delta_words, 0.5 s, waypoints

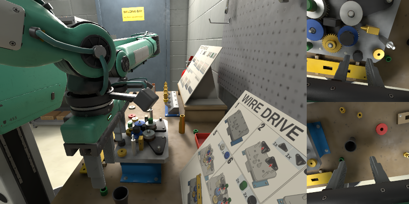R -99 217 231, 0 100 0, -7 0 -100, 48. L -111 257 420, 0 100 0, -7 0 -100, 33. Base. Camera 379, -1 36 93, 100 4 0

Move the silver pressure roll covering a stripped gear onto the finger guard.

R right 0 L right 62 up 31 away 14 open 16 B500500500
